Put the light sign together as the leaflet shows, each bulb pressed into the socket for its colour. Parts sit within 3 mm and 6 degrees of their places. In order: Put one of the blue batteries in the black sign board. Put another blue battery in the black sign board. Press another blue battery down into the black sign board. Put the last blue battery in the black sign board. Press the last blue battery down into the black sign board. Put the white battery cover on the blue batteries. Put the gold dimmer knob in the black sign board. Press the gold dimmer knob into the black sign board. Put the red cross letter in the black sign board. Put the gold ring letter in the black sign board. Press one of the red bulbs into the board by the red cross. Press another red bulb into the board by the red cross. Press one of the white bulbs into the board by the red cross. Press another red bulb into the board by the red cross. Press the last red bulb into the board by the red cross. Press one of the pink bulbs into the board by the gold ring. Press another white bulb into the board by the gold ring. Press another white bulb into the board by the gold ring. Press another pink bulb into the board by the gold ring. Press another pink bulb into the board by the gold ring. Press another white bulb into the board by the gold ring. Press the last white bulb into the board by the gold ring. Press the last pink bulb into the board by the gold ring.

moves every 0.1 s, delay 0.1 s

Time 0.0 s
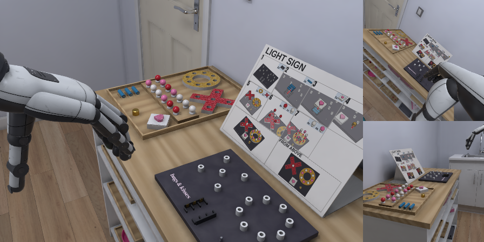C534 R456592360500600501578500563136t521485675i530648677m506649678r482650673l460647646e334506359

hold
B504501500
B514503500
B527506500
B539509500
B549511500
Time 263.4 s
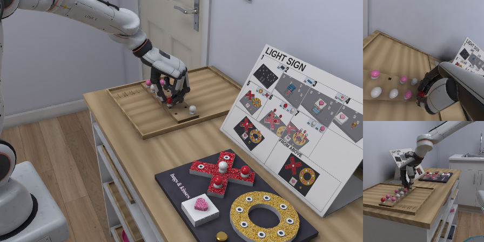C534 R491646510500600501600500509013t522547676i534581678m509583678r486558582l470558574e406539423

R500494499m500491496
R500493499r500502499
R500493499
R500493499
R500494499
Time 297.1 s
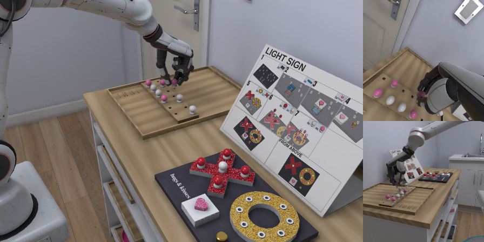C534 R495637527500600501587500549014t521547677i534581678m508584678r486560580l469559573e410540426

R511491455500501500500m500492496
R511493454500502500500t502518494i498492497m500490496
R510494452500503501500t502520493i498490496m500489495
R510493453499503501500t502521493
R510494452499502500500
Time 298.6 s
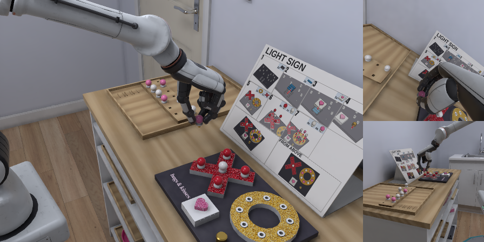C534 R514630452500600502592500539013t521548676i534581677m509584678r486560580l469559573e393533399

R513499454499503500500t503522493
R514499454499503500500
R514500453
R513501453499502500500
R511501455499503500500
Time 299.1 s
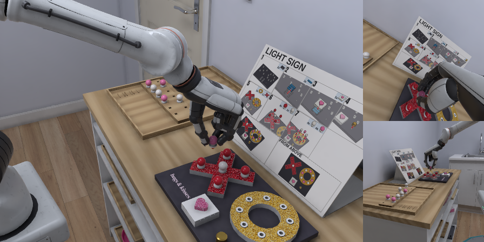C534 R522630427499600502594500535013t522548676i534581677m509584678r486560580l469559573e395534398

R512500455499503500500
R513500456499502500500
R514501455499502499500
R513503454499502500500
R512503453
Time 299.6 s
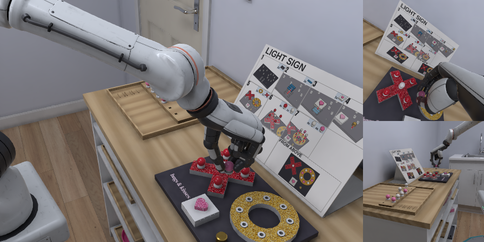C534 R530631402500600502595500531013t522548676i534581677m509584678r486560580l469559573e401534397

R511505454
R508511463499501499500
R506517472
R503518484
R501515493
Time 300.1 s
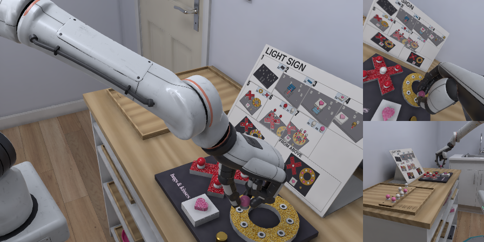C534 R536636381499600502595500530013t522548676i534581677m509584678r486560580l469559573e411536392

R500509499
hold
hold
hold
hold
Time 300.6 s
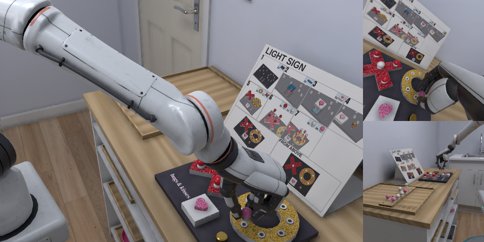C534 R536640379500600501596500530013t522548676i534581677m509584678r486560580l469559573e413537391

hold
R499499501
R498499502
hold
hold
hold
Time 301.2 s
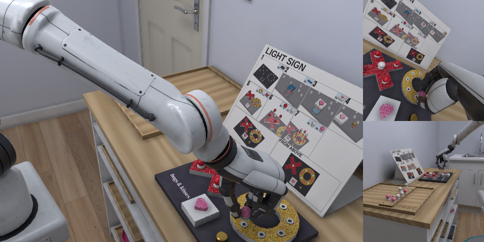C534 R536640379500600501596500530013t522548676i534581677m509584678r486560580l469559573e413537391

R500501500
R500503500t504522493m499489495
R499504500
R499504500
R499504500
R500504500t503515495i498494498m500492496r500501499l500500499
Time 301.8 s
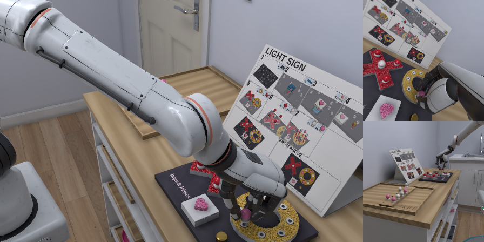C534 R536642379500600501596500530013t522548676i534581677m509583677r486560580l469559573e414537391

R500504500m500492497
R500503500
Rt502517495
R499499500t502520494i498492497m499491496
hold
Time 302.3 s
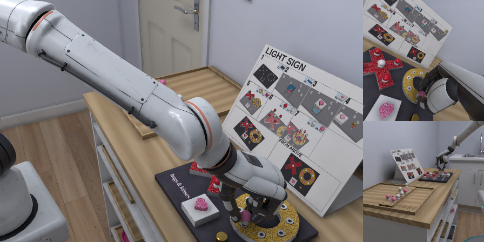C534 R536643379500600501596500530013t523547676i534581678m509583677r486561579l469559572e414537391

hold
hold
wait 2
R500500501t500515495i499493498m500493497
R500500502
R499500502t501516495
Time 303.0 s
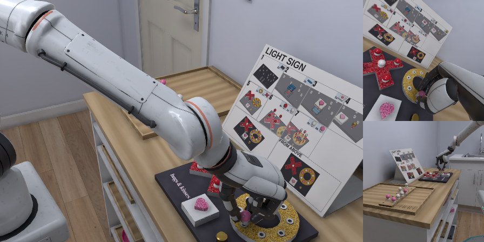C534 R536643379500600501596500530013t523548676i534581678m508583677r486561579l469559572e414537391

R499501501t501517495i498493498m500492497
hold
R499502501t501520494i498492497m500491496
R499503501t502522493i498491497m500490496
R500499500
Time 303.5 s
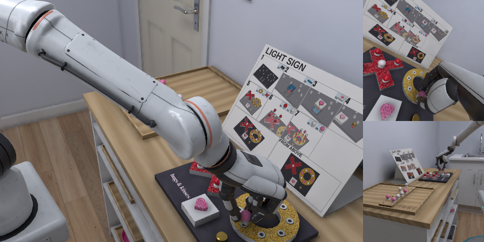C534 R536643379500600501596500530013t522548676i534581678m508583677r486561579l469559572e414537391

R500499500
hold
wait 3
R498499501
hold
R498499500
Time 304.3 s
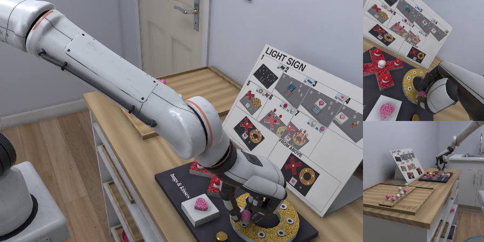C534 R536643380500600501596500530013t522548676i534581678m509583677r486561579l469559572e414537391

hold
R498500500
hold
R499500500
hold
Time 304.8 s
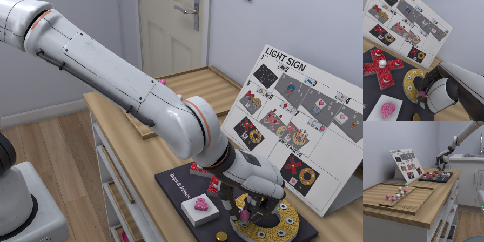C534 R536643380500600501596500530013t522548676i534581678m509583677r486561579l469559572e413537391

hold
R499501500t502526490i498488495m499487494l501500501
R499502500t502528490i497487495
R499503500
Rm500487494
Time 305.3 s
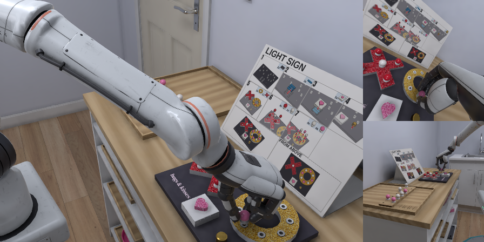C534 R536643379500600501596500529012t522548676i534581677m508583677r486561579l469559572e414537391

hold
hold
R500502500
R499501500
hold
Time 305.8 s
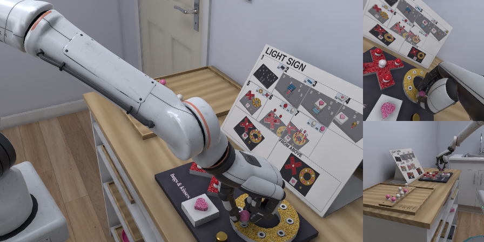C534 R536643379500600501596500530012t522548676i533581677m509583677r486561579l469559572e414537391

R498500501
R499500502
R499501501
R499502500
R499503500
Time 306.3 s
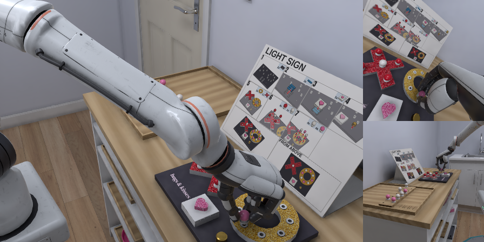C534 R535643380500600501596500530012t522548676i533581677m509583677r486561579l469559572e413537391

R499503501
hold
R500501501
R501501501
hold
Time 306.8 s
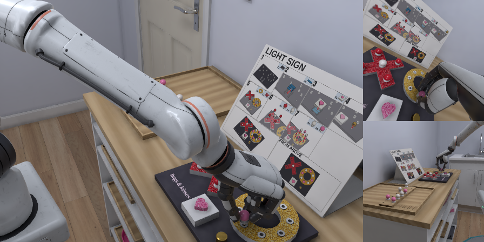C534 R536643380500600501596500530012t522548676i533581677m509583677r486561579l469559572e413537391

R501500500
hold
R500500499
R499499498
hold
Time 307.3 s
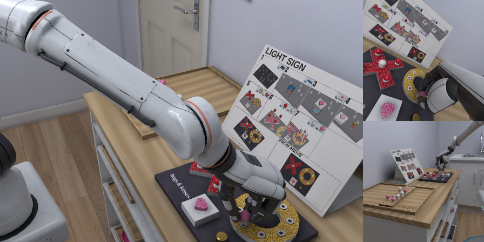C534 R536643379500600501596500530012t522548676i533581677m509583677r486561579l469559572e414537391

R500501500
R500502501
R500503500
R500503500
R499503500
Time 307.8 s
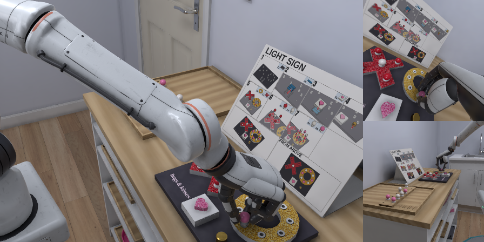C534 R536644379500600501596500529012t522548676i533580677m509583677r486561579l469559572e414537391

R500502500500500501500
R500503500
R499504500500500501500
R499505500
R499505500500499501500
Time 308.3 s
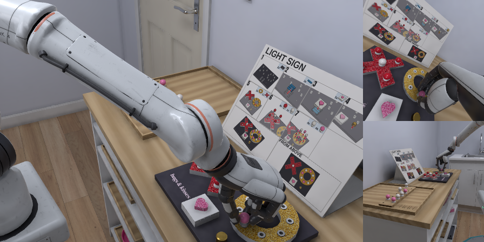C534 R536645379498600501596501529012t522548676i533581677m509583677r486561579l469559572e415537391

R499506501
R499506501500500501500
R498506500
R499507500
R498507500500500501500
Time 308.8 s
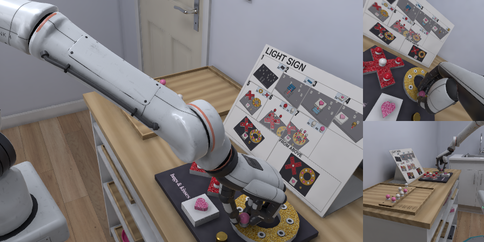C534 R536645379498600501595502530012t522548676i533581677m509583677r486561579l469559572e416537391

hold
hold
R500500500500500500500
hold
hold
Rt501528490i498488496
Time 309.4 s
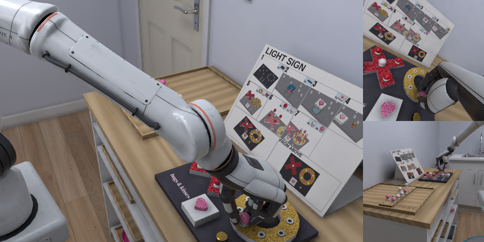C534 R536645379497600501595502530012t522548676i533581677m509583677r486561579l469559572e416538391

hold
Rt501529489m499486494
R500501501499500501500t502530489
R500501501498500502500i497488495
R501502501498500502500
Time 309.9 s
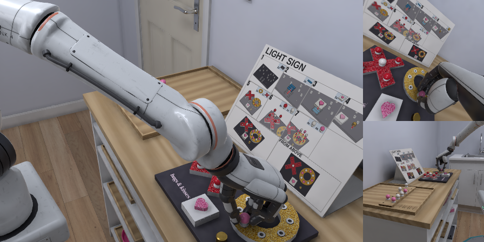C534 R536645379496600500595504529012t521548676i534580678m508583677r486561579l469559572e416538391

R501502501498500502500
R501503501499500502500
R500504501
hold
R500505501
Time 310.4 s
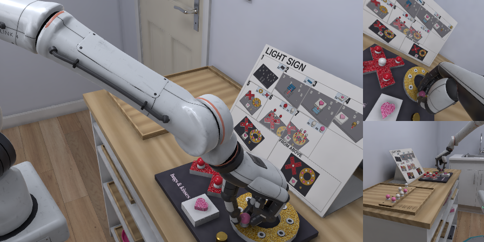C534 R536645379493600498595507529012t521548676i533580677m508583677r486561579l469559572e417538391

R500506501
R500506501
R499505501
R499505501
R500506501
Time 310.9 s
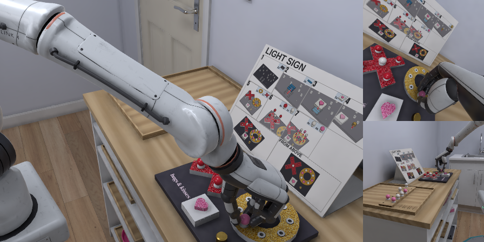C534 R536646379493600498595507529012t521548676i533580677m508583677r486561579l469559572e418538391

R500507500
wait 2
R499504501t501517495i499493498m500492497
R499502501t500502500i500499500m500499500
R499500501t500499500i500501500m500501500
R499498501t500499500i499502500m500501500
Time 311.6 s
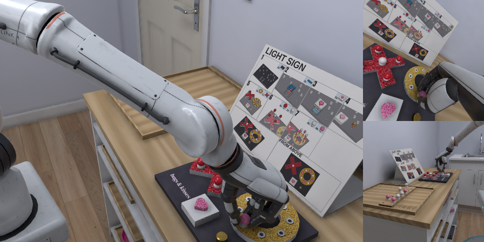C534 R536646379493600498595507529013t521547676i534581678m508583677r486561579l469559572e418538391

R499492500t500498500m500502500
R499485500t500498500i500502500m500502500
R499479500t500494500i500509500m500507500r500499502l500499502
R500480500t500495500r500497509l501497508
R500488500r500498506l500499506
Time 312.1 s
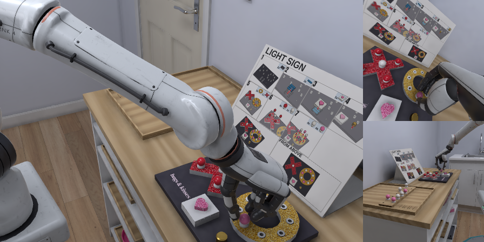C534 R536641380493600498595507529022t521543677i534586678m508588678r486561580l469559573e415537391

R499496500m501501500r500496506l501499503
Rr500497505l500500502
hold
R499498502r500500503l500500504
R497495510r500501502
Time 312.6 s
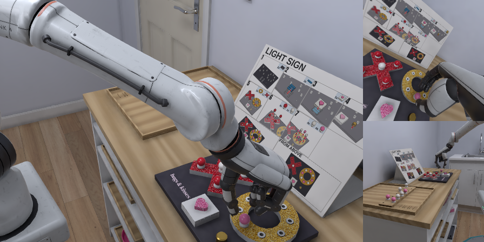C534 R536638379493600498595507529031t521540677i533592678m509592678r486556591l469557580e415537391

R494492520r500501502
R490493531r500501502l501499501
R488494541500499500500l501499501
R486496546500498499500l501499501
R485496549501497499500
